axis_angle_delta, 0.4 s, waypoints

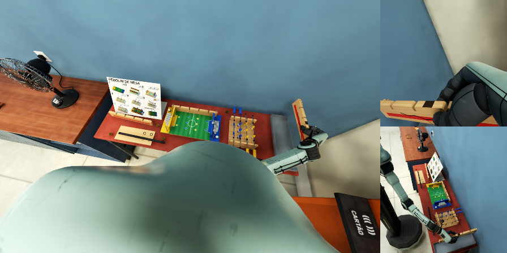R 667 -522 248, 83 16 -54, 18 -98 -1, 11, tips 20 38 148, 27 68 150, 5 68 149, -16 68 145. Base. Head 20 62. Camera 91 21 937, 44 16 -88, 34 -94 0

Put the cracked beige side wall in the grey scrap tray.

position: -0.1 0.0 -9.0; rotation: -0.06 -0.93 -0.36 0.2; gripper: 0.0; thumb: 0.2 1.9 -0.6; index: -0.1 -1.2 -0.5; middle: 0.0 -0.3 -0.1; ring: 0.0 -0.1 -0.1
base: 0.0 0.0 0.0
